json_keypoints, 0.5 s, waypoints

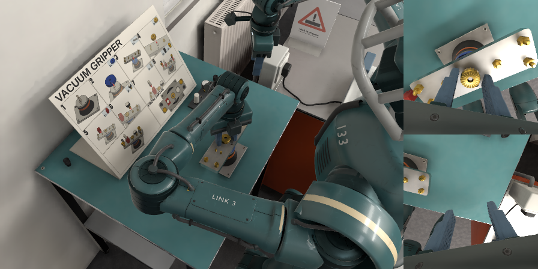R 416 -170 203, 1 0 -100, 57 -82 0, 50. L 375 25 97, 0 0 -100, -54 -84 0, 36. Base. Camera 121 498 892, 33 -46 -82, -81 -59 1
{"right": {"points": [415.4, -169.7, 323.1, 396.0, -141.2, 203.0, 436.0, -198.4, 203.3]}, "left": {"points": [375.6, 25.8, 216.6, 360.2, 1.8, 96.7, 390.6, 48.8, 96.5]}, "base": [0.0, 0.0, 0.000]}

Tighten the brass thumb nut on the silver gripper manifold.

{"right": {"points": [415.3, -169.7, 322.7, 395.9, -141.3, 202.6, 435.9, -198.4, 202.9]}, "left": {"points": [375.6, 25.7, 216.6, 369.5, 16.2, 96.6, 381.2, 34.3, 96.5]}}
